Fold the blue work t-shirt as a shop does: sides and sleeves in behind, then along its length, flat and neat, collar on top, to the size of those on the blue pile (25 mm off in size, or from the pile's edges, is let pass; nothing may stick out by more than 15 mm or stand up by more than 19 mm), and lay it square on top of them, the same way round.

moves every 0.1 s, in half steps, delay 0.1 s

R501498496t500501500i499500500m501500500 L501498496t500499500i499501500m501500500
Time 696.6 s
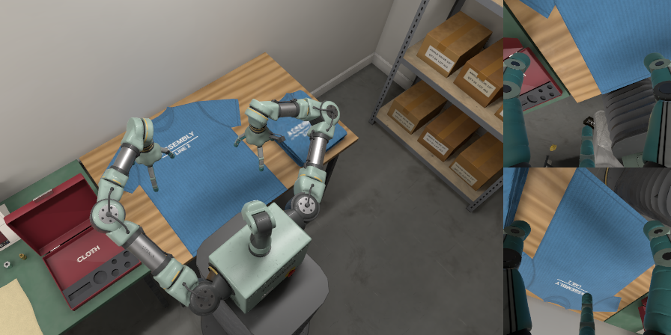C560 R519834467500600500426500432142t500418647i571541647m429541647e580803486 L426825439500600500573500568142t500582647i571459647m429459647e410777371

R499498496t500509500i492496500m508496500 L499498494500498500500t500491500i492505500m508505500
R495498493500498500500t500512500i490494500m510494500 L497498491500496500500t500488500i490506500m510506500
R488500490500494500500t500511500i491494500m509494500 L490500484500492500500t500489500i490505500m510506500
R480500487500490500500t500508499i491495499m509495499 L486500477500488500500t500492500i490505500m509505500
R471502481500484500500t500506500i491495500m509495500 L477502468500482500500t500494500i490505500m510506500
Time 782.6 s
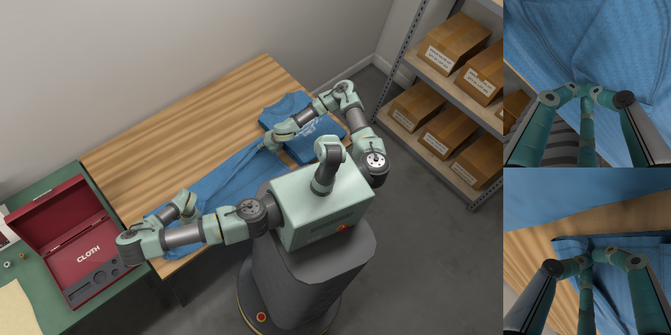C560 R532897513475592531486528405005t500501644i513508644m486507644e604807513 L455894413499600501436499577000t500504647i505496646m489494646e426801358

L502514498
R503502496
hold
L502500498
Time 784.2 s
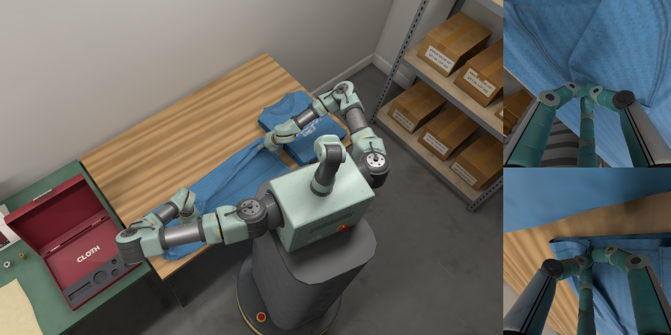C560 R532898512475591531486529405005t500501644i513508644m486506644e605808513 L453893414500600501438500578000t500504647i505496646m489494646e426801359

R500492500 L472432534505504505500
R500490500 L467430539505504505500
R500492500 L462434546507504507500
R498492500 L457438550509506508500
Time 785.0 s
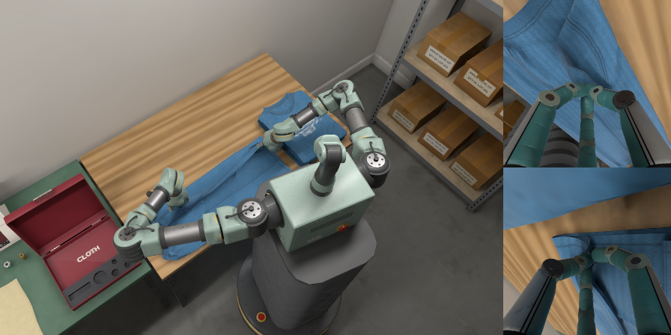C560 R531896513475591531486529405005t500501644i513508644m486506644e604807513 L440874429493599509442489581000t500504647i505496646m489494646e426797358

R502494500 L459472550511504510500
R502494500 L467478541511504510500
R502494500 L477484531
L487490518505502505500
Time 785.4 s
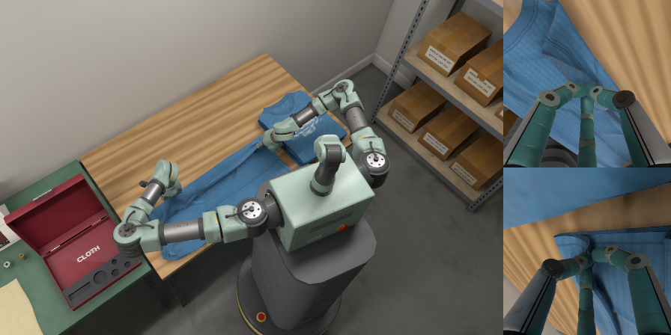C560 R531895513475591531486528405005t500501644i513508644m486506644e604807513 L433870438488598515445481581000t500504647i505496646m489494646e425796362

L492494509
hold
hold
hold
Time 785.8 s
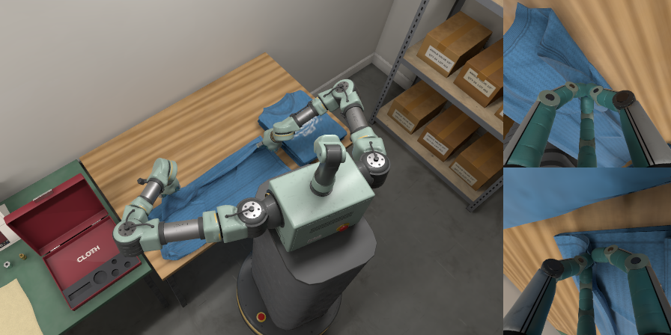C560 R531895513475591531486529405005t500501644i513508644m486506644e604806513 L431869439487598516446479581000t500504647i505496646m489494646e425796363

Li469519470
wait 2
L505498497
L507498495
R502498498 L512500488498500498500
L517504481496500497500
R505500497 L523508471495500495500
R505502497 L530514465495498495500
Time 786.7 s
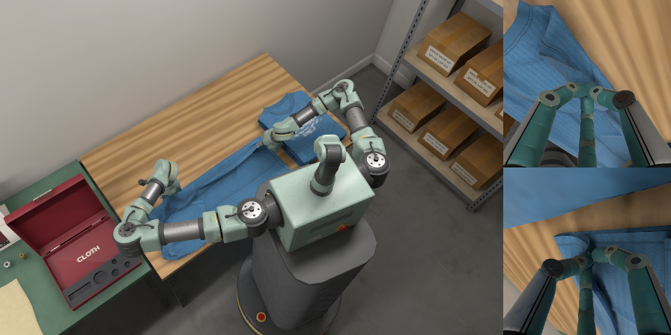C560 R531895513475591531486529405005t500501644i513508644m486506644e604806513 L432870438488598516445480581000t500504647i505496646m489494646e425796362

R507504497 L536520457493498495500
R505504497 L540526452491498494500
R507504497 L541532450491498492500
R505504497 L540536452491498492500
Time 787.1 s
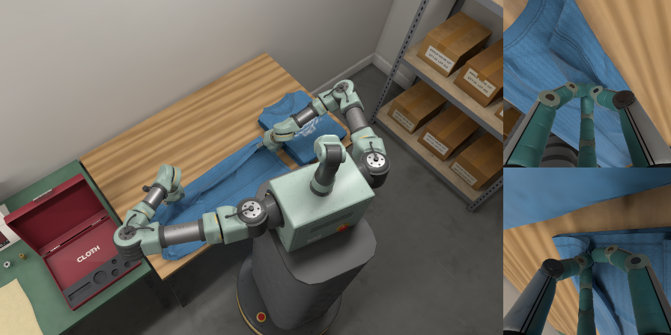C560 R531896513475591531486529405005t500501644i513508644m486506644e604807513 L437873432490599512444485582000t500504647i505496646m489494646e425797359

R507504497 L538542456493498493500
R507504497 L535548459493498495500e497504504
R507504497 L533554461493498495500
R507504497 L532556465495498495500
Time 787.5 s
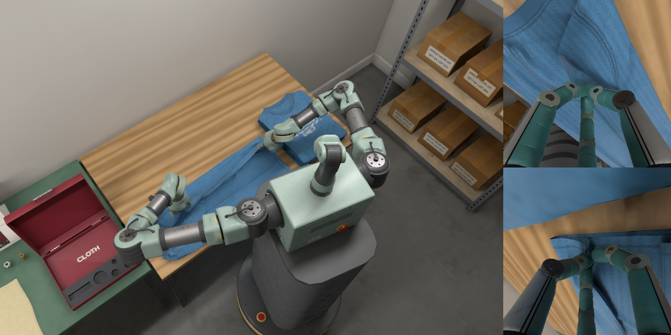C560 R532897512475591531486529405005t500501644i513508644m486506644e605808513 L444881424494600507443491581000t500504647i505496646m489494646e426798357

R505504497 L527558470495500495500
R505502497 L525556474
R505502497 L519550481496500497500
L517540485
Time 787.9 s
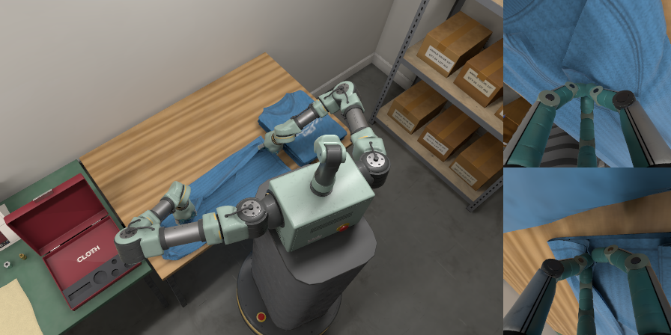C560 R532898512475592531486528405005t500501644i513508644m486506644e605809513 L448890419497600504442495581000t500504647i505496646m489494646e426800359

L512530488
L510520491
R502498498 L505512495500498500500
L504504499
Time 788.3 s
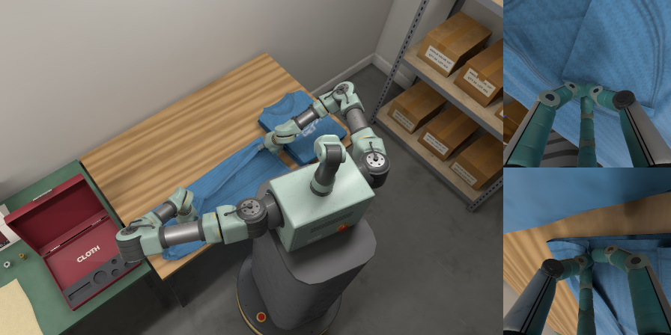C560 R532898512475591531486529405005t500501644i513508644m486506644e605809513 L450897417498600503442496581000t500504647i505496646m489494646e426802360

hold
L502496500500500500500
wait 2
Rt500522483i471483478m528486479 L502498498t500473480i470518471m533519473
Rt500508492i481489488m518492489 Lt500487489i482511483m521512484
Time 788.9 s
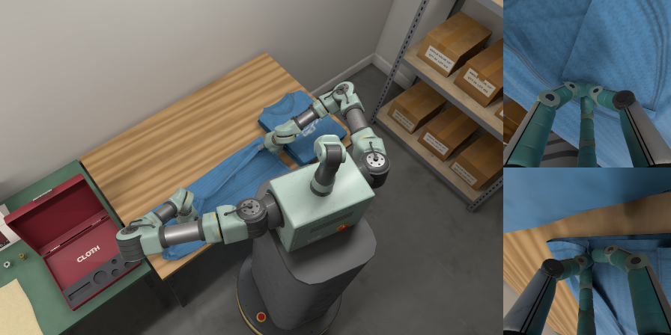C560 R532899512475591531486529405005t500501644i513508644m486506644e605809513 L450897417498600503441496581000t500504647i505496646m489494646e425802361

R504496499498500498500t500484500i501500499m499503499 Lt500511498i506498497m499499497
R504496499495500495500t500470502i514509502m487510502 Lt500527500i522488500m484490500
R504496499493500495500t500470502i517512503m484514503 L502496498t500527501i524486502m481488502
R502496498491500492500t500479502i515510503e486484502 Lt500520501
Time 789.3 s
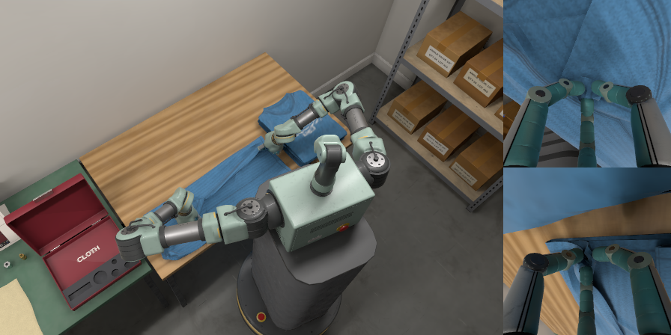C560 R533898512476592530486527405027t500479646i519511645m481511644e605809513 L450898417498600503441496581024t500522646i516491645m482490645e425802361

R502496498489500492500t500492500i506504501m494504501 Lt500507500i508495501m493496501
R502494498488500490500t500498501 Lt500501500
R503494496486500489500
R502492498486500489500
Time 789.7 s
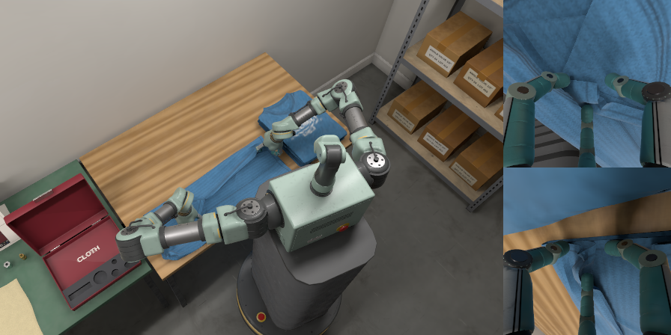C560 R533898512481595524487522403051t500466647i529517646m471517646e603806513 L450898417498600503441496581050t500534646i529483647m471483647e425802360

R503494496488500490500 L502496498
R502496498488500490500
R503496496489500492500 L502494498
R502496498491500494500
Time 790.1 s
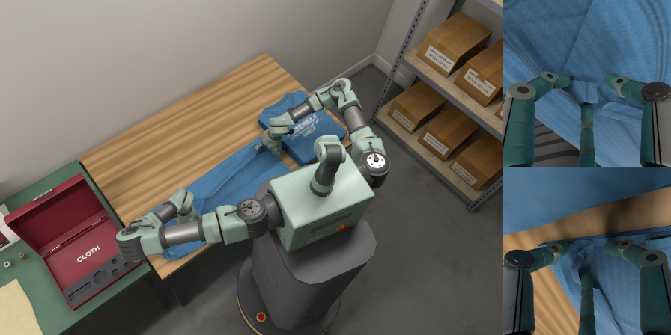C560 R533898511487598517488516402051t500467647i529517646m471517646e601804513 L450897417498600503441496581050t500533646i529483647m471483647e426802360

hold
R504496499496500497500
hold
hold
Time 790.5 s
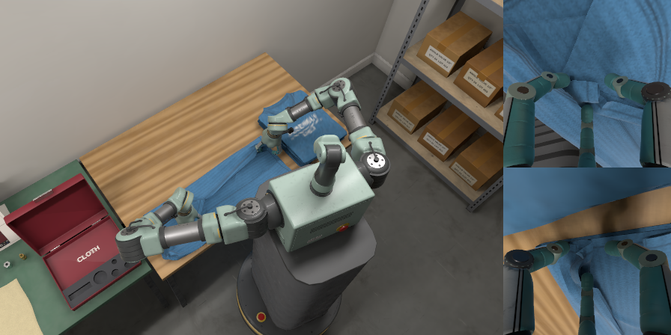C560 R533898511489598513489512401051t500467647i529517646m471517646e600804513 L450897417498600503441496581050t500533646i529483647m471483647e426802360

hold
R502498498 L504498499494500497500
R500500498498500498500 L504498499487500492500
R500502498493500495500 L506500499480500485500
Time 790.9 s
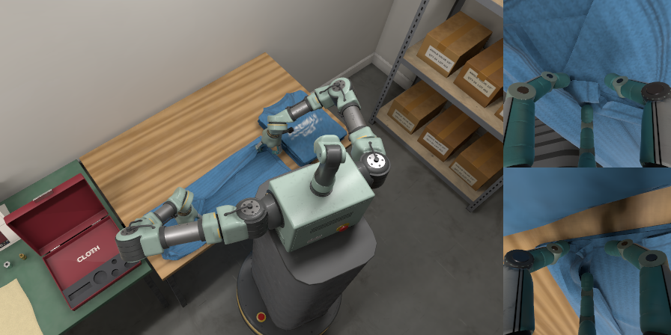C560 R533897511489599513489512401051t500467647i529517646m471517646e600804513 L450897416499600501441498581050t500533646i529483647m471483647e426802360

R498504498489500490500 L509500497475500480500
R498504498486500487500 L515498492479500482500
R499504494484500487500 L520496489
R499504492484500489500 L523496484493500495500
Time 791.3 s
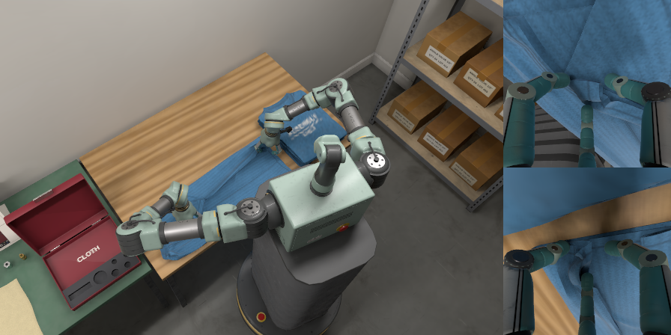C560 R533899511495600507489507401051t500467647i529517646m471517646e597804513 L452897416509599489442514580050t500533646i529483647m471483647e425803365

R502502488486500489500 L525496482496500497500
R505500485489500492500 L526498480496500497500
R507498481493500495500 L526498480
R510498477495500495500 L524498480498500498500
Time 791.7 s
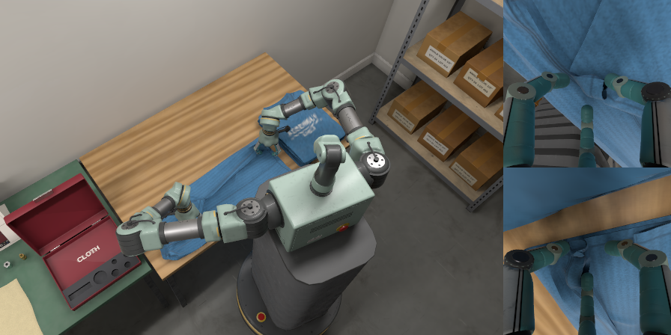C560 R533899509501600499489499401051t500467647i529517646m471517646e594805512 L456897413511599487442517580050t500533646i529483647m471483647e425803365

R514498474494500497500 L524496478498500498500
R517498472496500497500 L524496478496500497500
R517498472496500497500 L522498475
R516498474496500497500 L520498475496500497500
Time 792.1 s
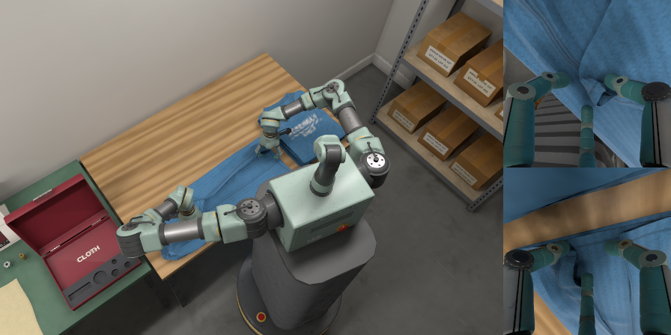C560 R535899505503600497489497401051t500467647i529517646m471517646e595805512 L459897409512598485443519580050t500533646i529483647m471483647e425803364

R516498476496500497500 L520498475496500497500
R516496478496500497500 L520496477494500497500
R518496479 L520496477494500497500
R517496481498500498500 L520496477494500497500
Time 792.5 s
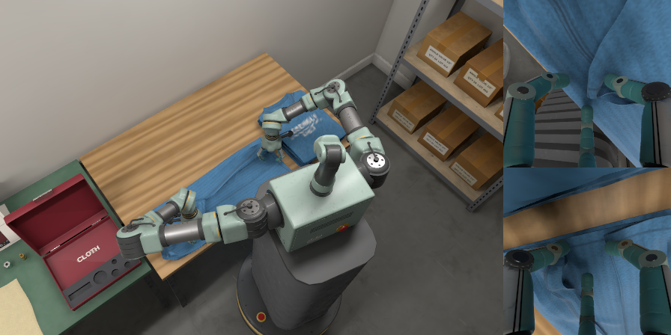C560 R537899501504600495490495401051t500467647i529517646m471517646e595805512 L462897406514598483443522579050t500533646i529483647m471483647e425804363

R515498482498500498500 L518498479496500497500
R513498484e498496500 L517498483496500497500
R510498488498500500500e498496500 L514496486
R508496489 L510496489498500498500
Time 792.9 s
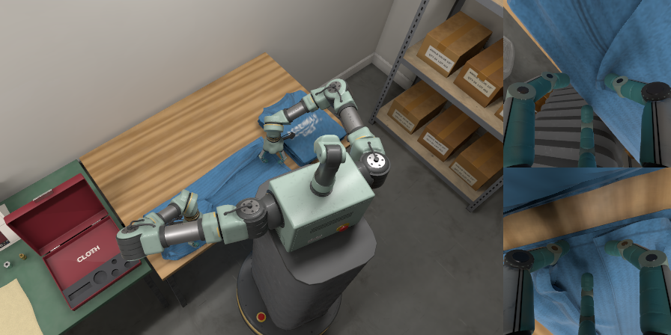C560 R539899498505600494489495401051t500467647i529517646m471517646e596805513 L465897402515597481443525578050t500533646i529483647m471483647e425804362

R507498493 L507496493
L505498495
hold
hold
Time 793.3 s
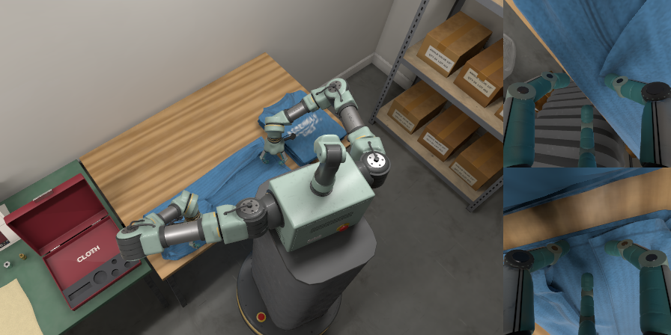C560 R540899497505600493489494401051t500467647i529517646m471517646e597804513 L466897401516597480443526578050t500533646i529483647m471483647e425803362

R502496498
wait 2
Rt500498499i502501500m498501500 L502492500t500502500i502499500m498499500
R502494498 L502486500
R502490498t500498500 L499476504
R502486498 L497466506502500502500
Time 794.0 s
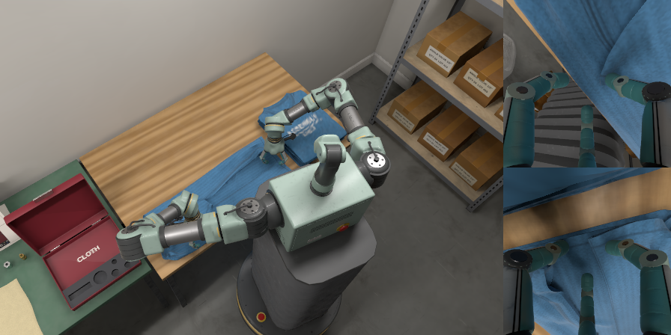C560 R540899497505600493489494401054t500465646i530518646m470518646e597804513 L466897401516597480443526578053t500535646i530483647m470483647e425803361

R502482498502500500500 L496452510504502503500
R504480499 L496442513
R504474499504498503500 L492438521506504503500
R504472499504496503500 L489436529506504503500
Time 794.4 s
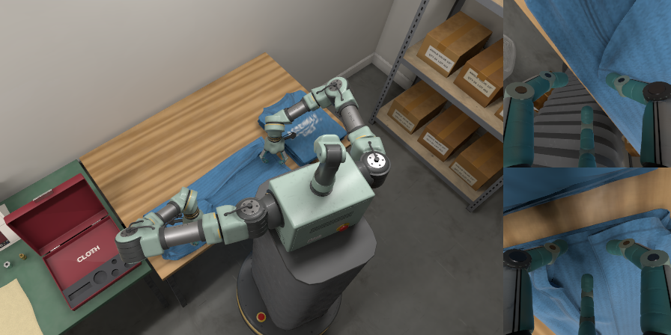C560 R540897497505600494490495401055t500464647i531518647m469518646e597802513 L465890403515597482444524579054t500535646i531482647m470482647e426801359

R504466499503494505500 L488436545507506505500
R504464499504492503500 L490436561509508506500
R504462499502492502500 L495436580511512508500e486484557
R506462499502490502500 L499440593511512508500e487482579
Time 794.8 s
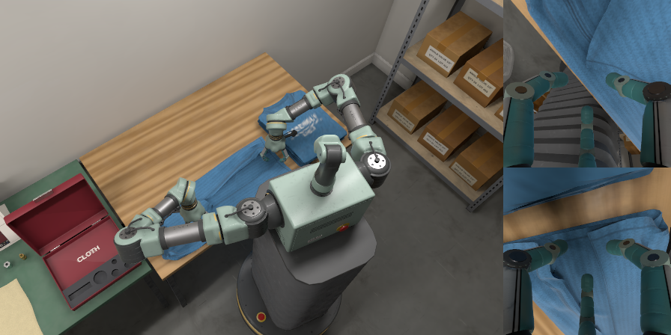C560 R540892497503600496492496400055t500464647i531518647m469518646e599799514 L463880409512598485446519582054t500535646i531482647m469482647e425798359

R506462499502490502500 L503444606513514508500e488480595
R506462499502488502500 L505450612511514508500
R506464499502486502500 L509456615511516506500
R508462499502482502500 L511462615511516506500
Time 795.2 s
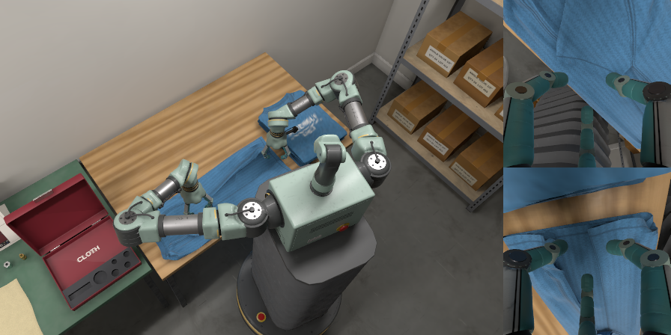C560 R541886497503600497498497400055t500464647i531518647m469518646e600794514 L462871426507599491451511587054t500535646i531482647m469482647e423795373

R512464502502478502500 L514472612509516506500
R515462505502474502500 L518478609508516503500
R517464505502468502500 L521484607506516503500
R519464507502464502500 L523486607506516503500
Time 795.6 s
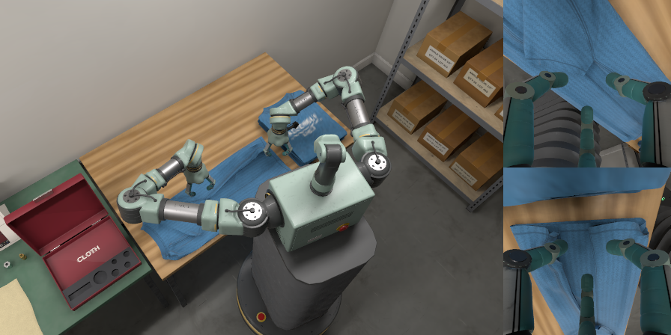C560 R542880497501600498510498401055t500464647i531518647m469518646e602789514 L463866445504600495459506591054t500535646i531482647m469482647e424793390

R519466505502462502500 L525488608506516503500
R521466508502460502500 L527490608504516503500
R523466508502458502500 L530490609504516503500
R523468508502458500500 L534492609504516503500
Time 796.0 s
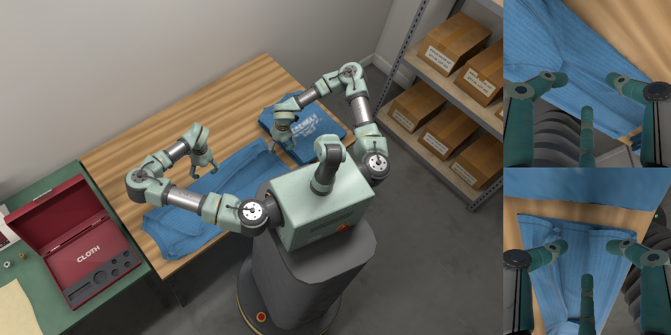C560 R545875499500600500530500405055t500464647i531518647m469518646e606784514 L467864463502600497468503595054t500535646i531482647m469482647e428792407

R517476507500470500500 L539492608504516501500
L541492606504516501500
R504494499500494500500 L546494603504514501500
L548494599504514503500
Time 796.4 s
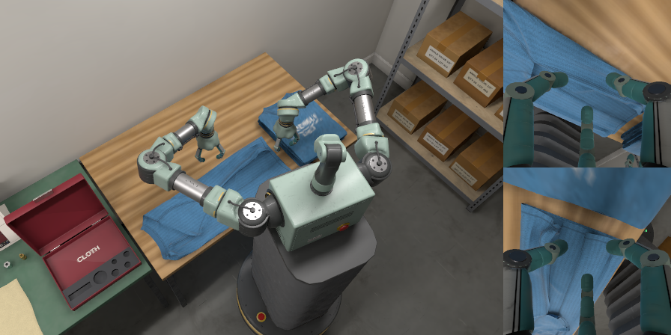C560 R548871500500600500548500412055t500464647i531518647m469518646e609779514 L472863482501600498477502597054t500535646i531482647m469482647e435792424

L553496594504514503500
L558498589504514503500
L561500585504512503500
L563504586504512501500
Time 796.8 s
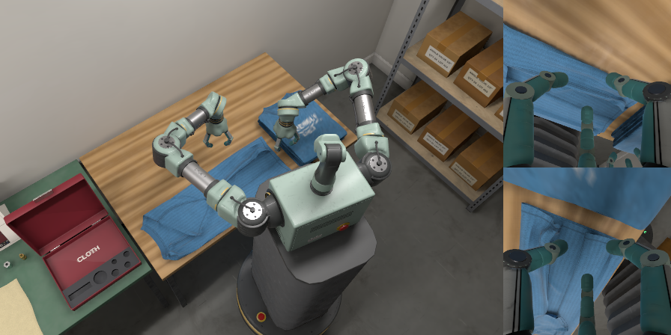C560 R548871500500600500549500413055t500464647i531518647m469518646e609779514 L480863498500600500485500599054t500535646i531482647m469482647e445792438

L565506586504512501500
L567510584506512501500
L569512583506512501500
R500498498 L570516579506510501500
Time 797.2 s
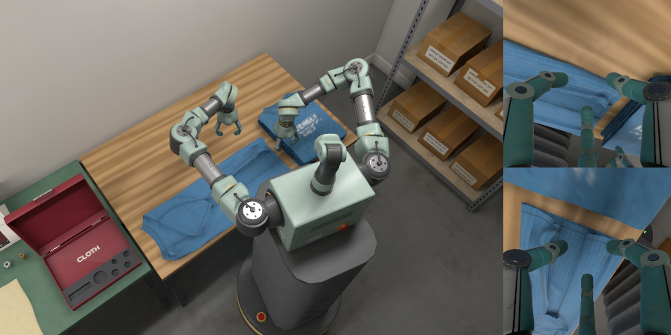C560 R548871500500600500549500413055t500464647i531518647m469518646e609779514 L490865513500600501492499600054t500535646i531482647m469482647e458793451

L569516574504510501500
L566516568504508501500
L559514557504508499500
L553512547504506499500
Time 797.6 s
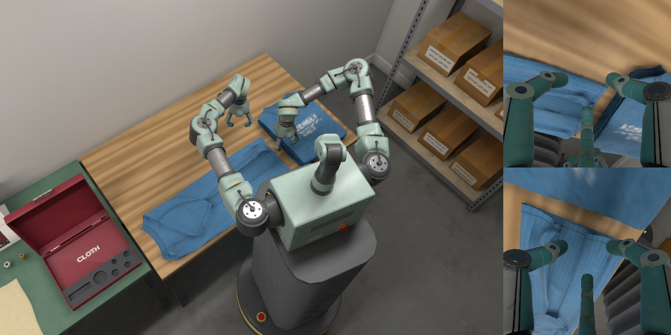C560 R548871500500600500549500413055t500464647i531518647m469518646e609779514 L502868527500600503497497600054t500535646i531482647m469482647e474796461

L543510536
L534508528504504501500
L523504518
L516502511
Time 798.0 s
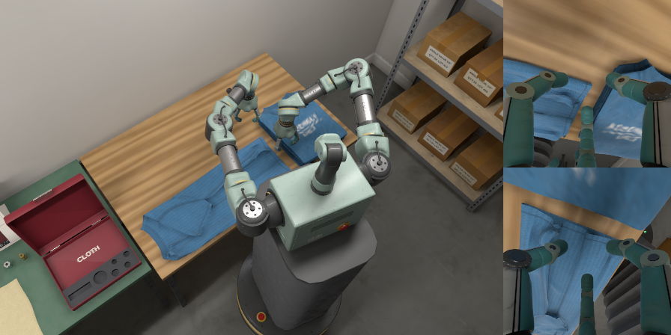C560 R548871500500600500549500413055t500464647i531518647m469518646e609779514 L510870534500600504500496600054t500535646i531482647m469482647e486799466

hold
hold
L501498496
hold
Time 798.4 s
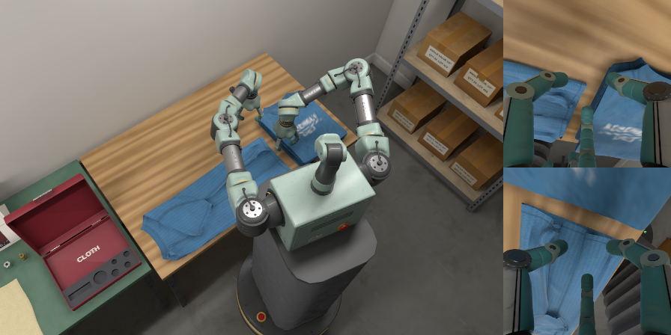C560 R548871500500600500549500413055t500464647i531518647m469518646e609779514 L512871536500600505501495600054t500535646i531482647m469482647e489799467

hold
hold
hold
L497498493
R497498495 L495498491
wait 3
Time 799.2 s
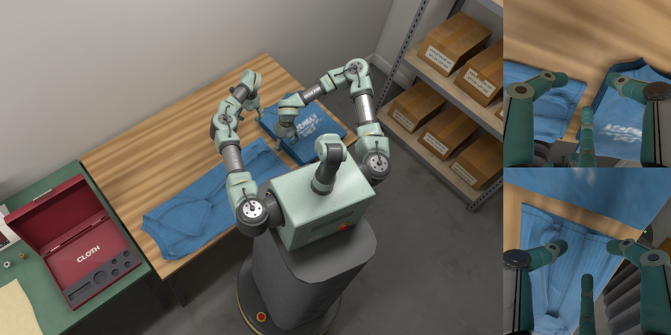C560 R548871500500600500549500413055t500464647i531518647m469518646e609779514 L511871536500600505501495600054t500535646i531482647m469482647e489799466

hold
hold
B493503496
B480509487
B466517478
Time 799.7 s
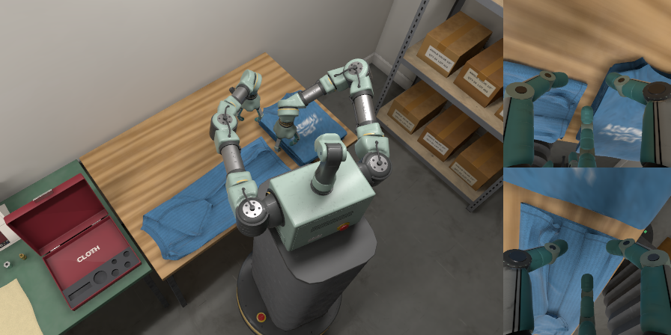C560 R548871500500600500548500412055t500464647i531518647m469518646e609779513 L512871536500600505502495600054t500535646i531482647m469482647e489799466

B457521472
B456521472
B464517476
L500502502 B479511486
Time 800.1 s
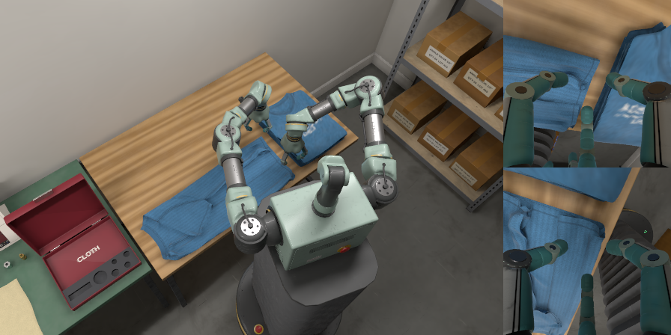C560 R555870480500600501542501409055t500464647i531518647m469518646e616779493 L522869519500600506509494599054t500535646i531482647m469482647e492799454

hold
hold
hold
hold
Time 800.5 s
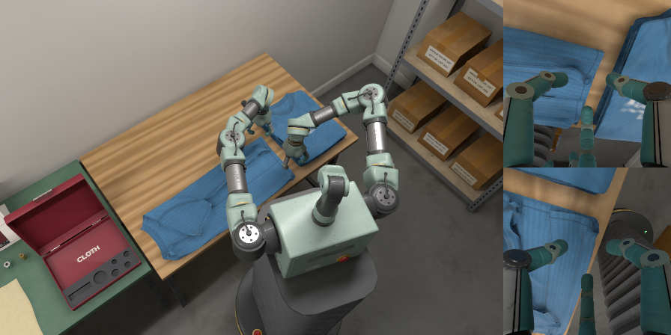C560 R556871479500600500540500408055t500464647i531518647m469518646e618780486 L523871518501600505511495599054t500535646i531482647m469482647e496800450

hold
hold
hold
hold
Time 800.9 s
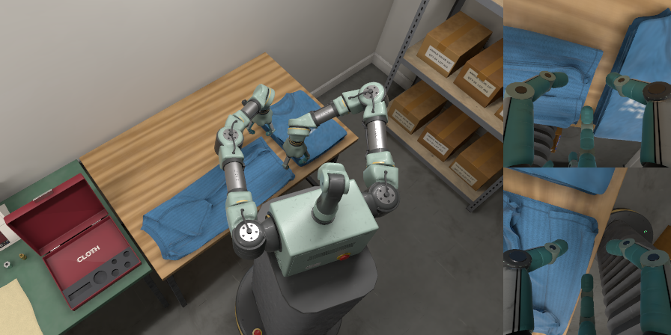C560 R557870478500600501540501408055t500464647i531518647m469518646e619779486 L524870517500600506511494599054t500535646i531482647m469482647e494799450

hold
hold
hold
hold
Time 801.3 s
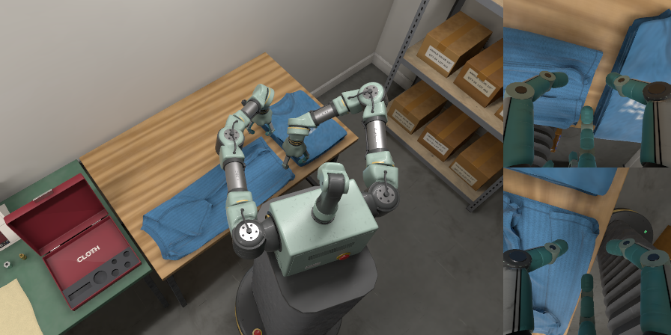C560 R557871479500600500540500408055t500464647i531518647m469518646e618779486 L524871518500600505511495599054t500535646i531482647m469482647e495799450

R499498494 L499496494
R499510496e498516502 L499508494e510518502
R498528498e498532502 L499528496e512534502
R500546500e496550501 L499548496e512550502
